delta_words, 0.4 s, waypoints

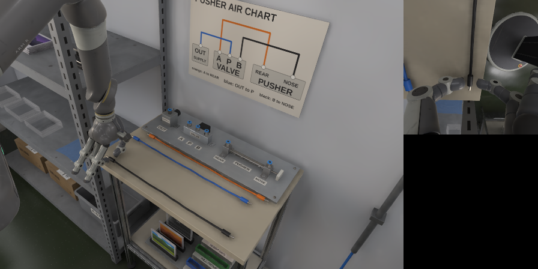R -283 737 761, -2 100 -3, -58 -4 -82, 22, tips 0 -24 158, 30 125 157, 0 22 160, -30 125 157. Camera 752, 3 63 78, 100 -5 0

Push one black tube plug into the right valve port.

R down 15 tipaway 0t500500499i500501500m500500500r500501500
